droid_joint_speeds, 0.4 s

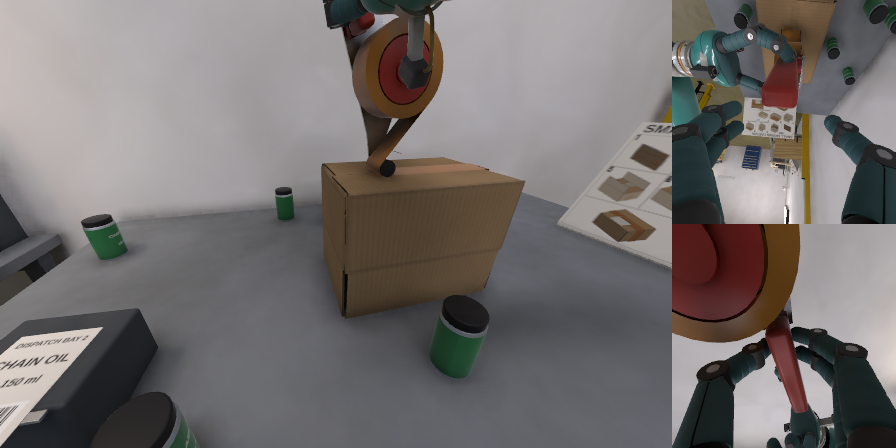R joints 98 54 -89 126 -10 -74 6, 551 -24 1183, 94 33 9, -30 92 -23, 17, tips 0 -18 145, 12 14 146, -12 18 147. L joints 114 36 -53 48 -69 94 63, 554 -6 1290, 9 -56 -82, 97 24 -6, 86, tips 0 52 145, 12 -51 146, -12 -51 146. Torso joints 484. Base. Head 0 26. Camera 200 0 1072, 90 0 -44, 0 -100 0

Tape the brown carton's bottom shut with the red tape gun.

[0.13, -0.48, -0.03, -0.15, 0.13, -0.31, -0.23, 0.99, 0.000, 0.000, 0.000, 0.000, 0.000, 0.000, 0.000, 0.000, 0.000, 0.00, 0.00, 0.00, 0.00, 0.00, 0.00, 0.00, 0.32, 0.000, 0.000, 0.000, 0.000, 0.000, 0.000, 0.000, 0.000, 0.000, 0.000, 0.000, 0.000, 0.000, 0.00, 0.00]
